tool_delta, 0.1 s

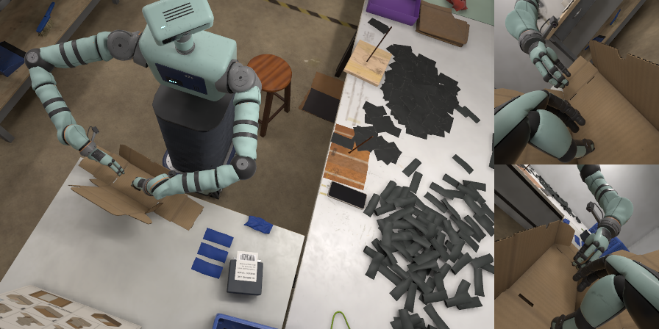R -410 1184 496, 25 95 -17, 79 -30 -53, 51, tips 13 7 105, 18 75 106, 3 66 106. L -291 1195 422, -7 100 1, 93 7 -37, 21, tips 13 -23 104, 18 -56 106, 4 -56 105. Base. Camera 1992, 9 91 41, 100 -10 0

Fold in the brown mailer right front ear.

R511467485484500502482t500510500i500492500m500487500 L502487509496500502506t500505500i500496500m500497500 B500500500
